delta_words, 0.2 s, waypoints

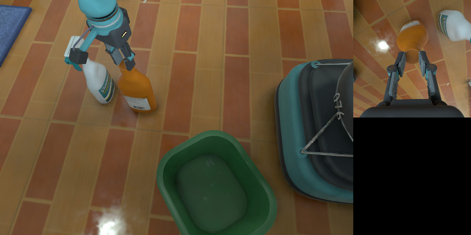R -154 445 340, 0 100 0, -87 0 49, 29. Camera 711, -4 92 38, 100 4 0

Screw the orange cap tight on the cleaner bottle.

R right 7 down 30 cw 27 tipright 1 close 3
